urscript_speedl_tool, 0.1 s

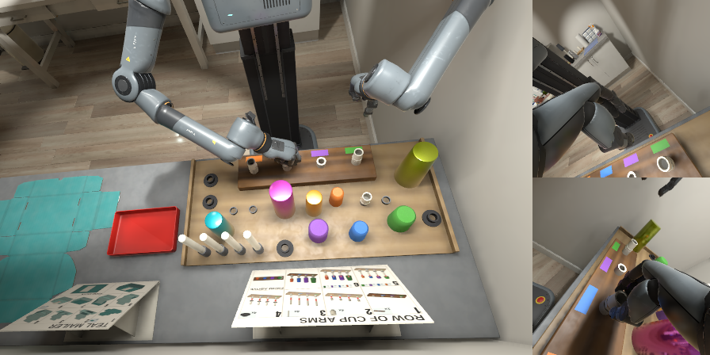R -48 841 467, 1 100 0, 100 -1 -7, 25, tips 17 23 124, 25 66 126, 6 63 124, -13 42 57. L 191 678 542, -1 100 -2, 9 -2 -100, 42, tips 17 -17 123, 26 -76 124, 6 -77 125, -13 -40 67. Base. Camera 948, -12 89 43, 99 14 0

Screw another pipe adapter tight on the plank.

speedl(in_tool([0.003, 0.003, -0.001, 0.01, 0.00, -1.11]), a=5) # right
rq_move(179) # right
set_thumb([0.000, -0.011, 0.001]) # right
set_index([0.001, 0.012, 0.001]) # right
set_middle([0.000, 0.010, 0.000]) # right
set_ring([0.000, 0.000, 0.000]) # right
speedl(in_tool([0.000, 0.000, 0.000, 0.00, 0.00, 0.00]), a=5) # left
rq_move(142) # left
set_thumb([0.000, 0.000, 0.000]) # left
set_index([0.000, 0.000, 0.000]) # left
set_middle([0.000, 0.000, 0.000]) # left
set_ring([0.000, 0.000, 0.000]) # left
set_base([0.000, 0.000, 0.00])
